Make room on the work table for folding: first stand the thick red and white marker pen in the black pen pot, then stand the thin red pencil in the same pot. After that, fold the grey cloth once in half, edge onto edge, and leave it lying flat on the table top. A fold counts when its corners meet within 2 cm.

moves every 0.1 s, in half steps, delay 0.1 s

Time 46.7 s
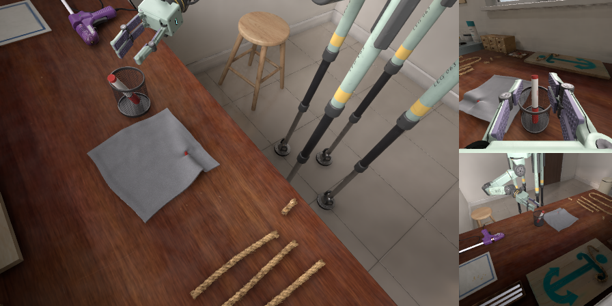C557 R456599378453528416413500549046e527602507

R504482503509500495505
R502490500
hold
R500500500502500500497
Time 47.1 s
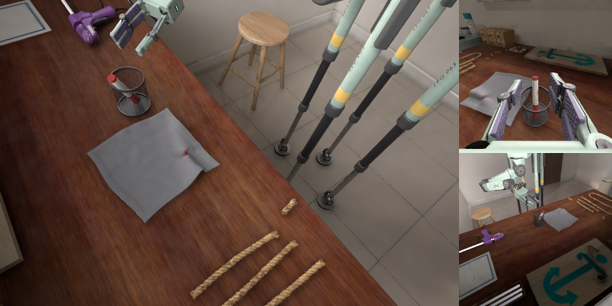C557 R456596379454534418413500549051e525597507

hold
hold
hold
R503500494502500498500
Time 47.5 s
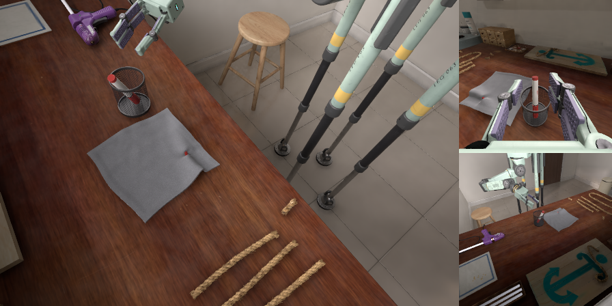C557 R456596379454535418413500549048e525597507

R508496487507502495500
R515494480512504490500
R523492471514504486504
R526494464519504485500
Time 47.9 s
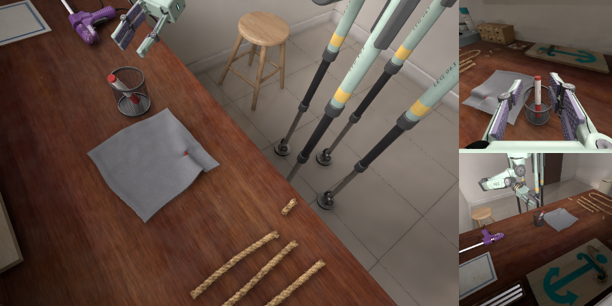C557 R459595376455542421414502550048e519590504

R527494458523506483500
R525496457523506483497
R527498456523506483500
R525500455523506481500
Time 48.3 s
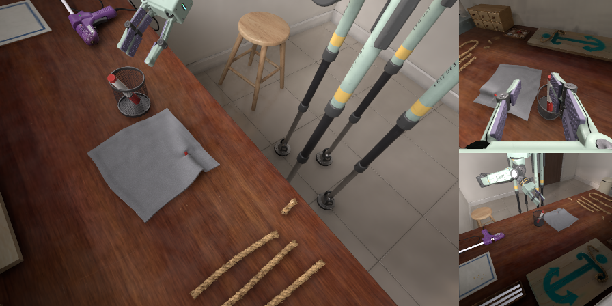C557 R465594367458560431416504554050e507575493

R521500457521506481500
R521502455521506483500
R519504454523506483500
R518510450523506483500
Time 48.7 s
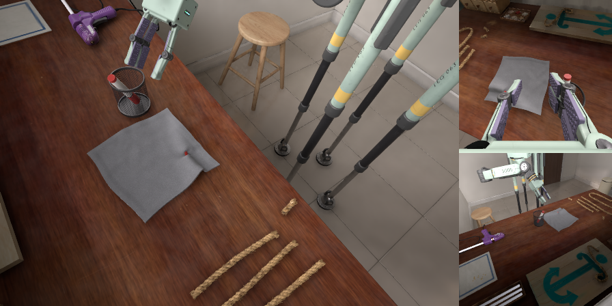C557 R470594357464575444419505559049e498562478

R514518448523506483504
R515526446523506483500
R513530443523506483500
R513534443523506483497
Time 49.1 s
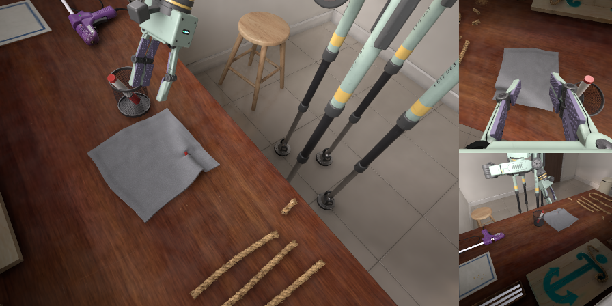C557 R473599345473588460423505563053e492555457

R511538443521506483500
R511544445521508483500
R512548447523508483500
R512548451523506483500
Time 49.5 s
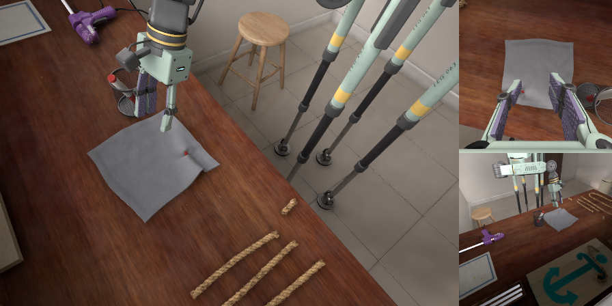C557 R475608333484596477427504568050e490555434

R509548455521506483500
R509554457518506487500
R508560463514504490500
R507562469511502492500
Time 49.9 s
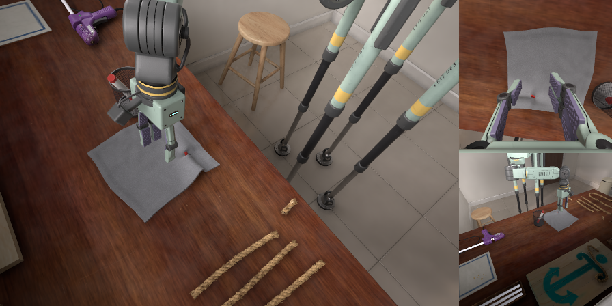C557 R478619323495600493430502572050e491561416

R506558475509502493500
R505548481505502495500
R502532488502502498500
R501516494
